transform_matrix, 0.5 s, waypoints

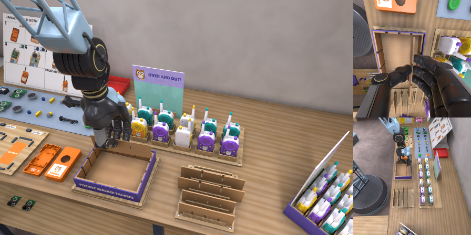R 593 278 123, 12 -1 -99, 88 47 11, 0, tips 0 -11 174, 30 9 177, 0 9 177, -30 8 177. Camera 341 -167 650, 57 48 -67, 66 -75 3
matrix: -0.464 0.877 0.123 0.593 0.884 0.468 -0.006 0.278 -0.063 0.106 -0.992 0.123; gripper: 0.000; thumb: 0.000 -0.011 0.174; index: 0.030 0.009 0.177; middle: 0.000 0.009 0.177; ring: -0.030 0.008 0.177

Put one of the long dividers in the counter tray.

matrix: -0.464 0.877 0.128 0.590 0.883 0.469 -0.013 0.284 -0.071 0.107 -0.992 0.115; thumb: 0.000 0.013 0.160; index: 0.030 -0.005 0.171; middle: 0.000 -0.005 0.171; ring: -0.030 -0.005 0.171
